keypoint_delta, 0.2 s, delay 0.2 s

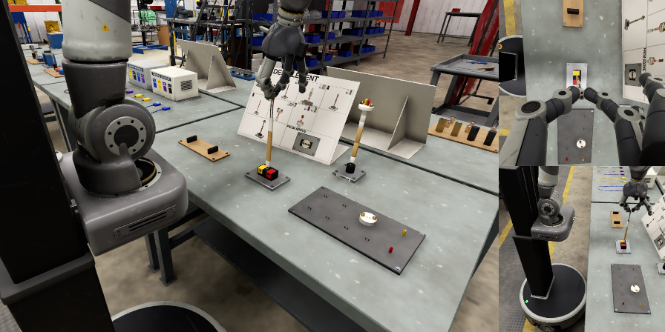R 70 216 798, -13 96 23, 71 -7 70, 4, tips 0 -15 176, 30 95 176, 0 12 178, -30 97 176. Camera 504, 1 50 87, 100 -2 0

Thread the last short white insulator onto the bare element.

R500504500503500504497501498t500507497i500501500m500490496r500500500
